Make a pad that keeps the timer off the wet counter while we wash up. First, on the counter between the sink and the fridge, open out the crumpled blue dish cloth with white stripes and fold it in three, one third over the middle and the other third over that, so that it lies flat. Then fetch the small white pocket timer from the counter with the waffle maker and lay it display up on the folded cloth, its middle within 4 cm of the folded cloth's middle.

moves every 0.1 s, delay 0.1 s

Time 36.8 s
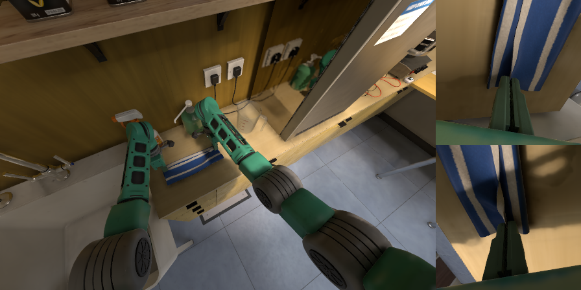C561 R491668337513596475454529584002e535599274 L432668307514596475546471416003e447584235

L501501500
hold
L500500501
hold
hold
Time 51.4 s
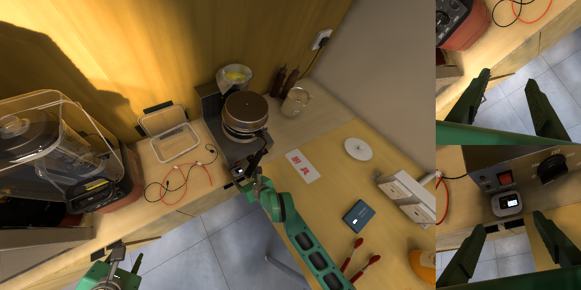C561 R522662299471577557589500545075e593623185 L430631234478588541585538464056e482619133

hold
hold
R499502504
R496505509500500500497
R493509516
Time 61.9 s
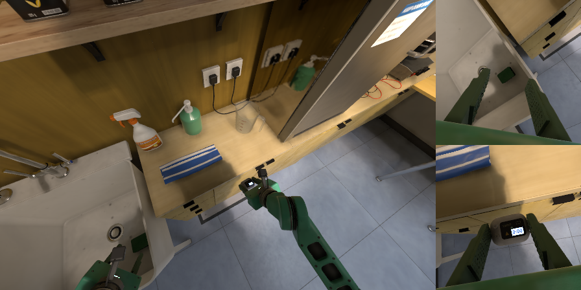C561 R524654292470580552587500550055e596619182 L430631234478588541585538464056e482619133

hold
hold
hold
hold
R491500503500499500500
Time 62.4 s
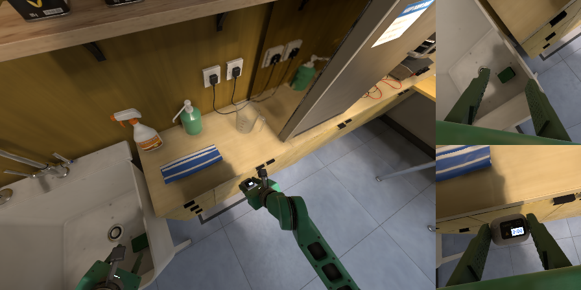C561 R524654292470580552587500550055e596619182 L430631234478588541585538464056e482619133

R481500507500498500500
R464501514501495501500
R451502519501493501500
R441502523501492501500
R438501524501492501500
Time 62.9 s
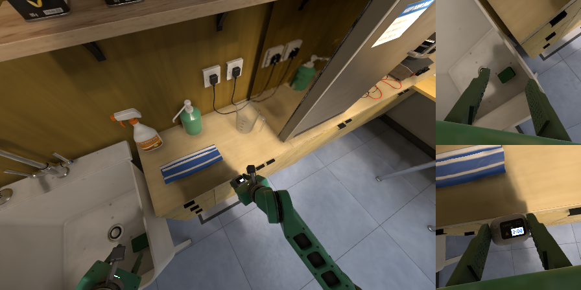C561 R509655297466579551583500556055e589628198 L430631234478588541585538464056e482619133

R437501524501492502500
R436502524502492502500
R437502524502492502500
R440503525501492501500
R447507525501493501500
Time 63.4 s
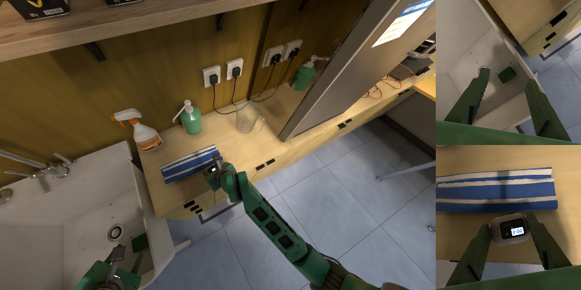C561 R481656308459578548576500565055e574632216 L430631234478588541585538464056e482619133

R456512524501495501500
R468517521
R479519518
R488519512
R495516507
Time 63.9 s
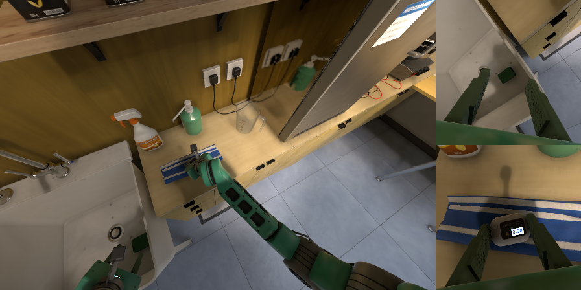C561 R461661318455577546571500570055e560632229 L430631234478588541585538464056e482619133

R499511503
R501508501
hold
hold
R500500500
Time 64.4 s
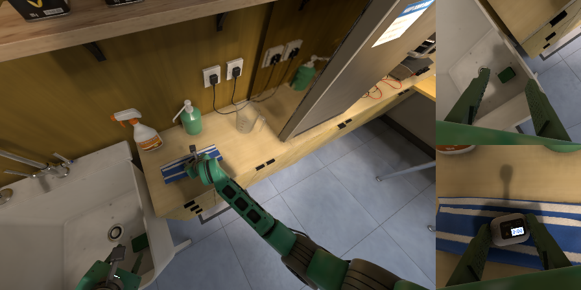C561 R460667320455577546571500570055e559632230 L430631234478588541585538464056e482619133

hold
hold
R500499500500500500517
R500498500500500500521
hold
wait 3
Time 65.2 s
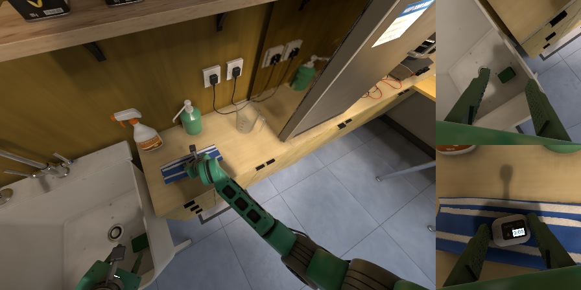C561 R460666320455577546571500570064e559632230 L430631234478588541585538464056e482619133

hold
hold
R502496498
R505491495
R511482488
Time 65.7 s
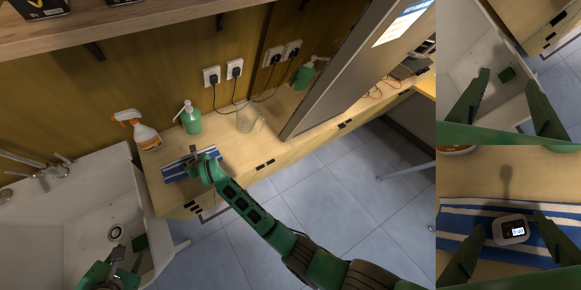C561 R460664320455576546571500570076e559632229 L430631234478588541585538464056e482619133

R518477481499500499500
R527469472498500498500
R533466466497500497500
R537465462496500497500
R536467462496500496500
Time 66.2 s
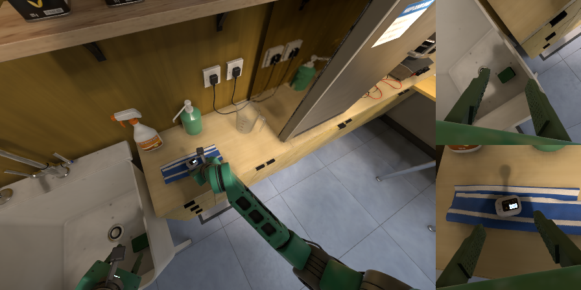C561 R472652308457579544571500570076e566632223 L430631234478588541585538464056e482619133

R529473470497500497500
R519482479498500498500
R510491489
R504497496499500499500
hold
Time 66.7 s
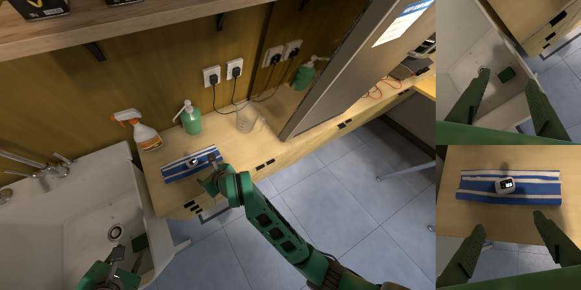C561 R483642297460582541571500570076e574631216 L430631234478588541585538464056e482619133

hold
hold
hold
hold
hold
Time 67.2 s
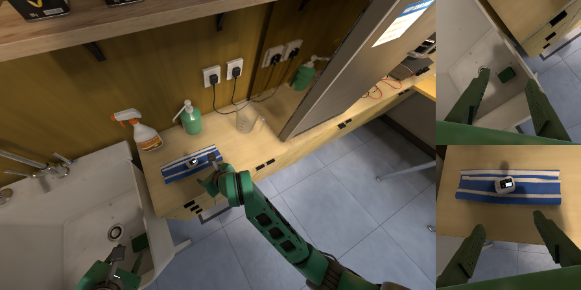C561 R483642297460582541571500570076e574631217 L430631234478588541585538464056e482619133

hold
hold
hold
hold
hold
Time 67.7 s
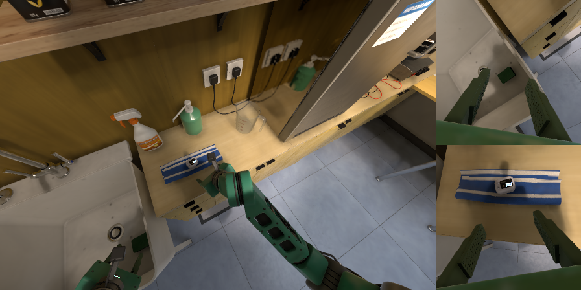C561 R483642297460582541571500570076e574631217 L430631234478588541585538464056e482619133

done
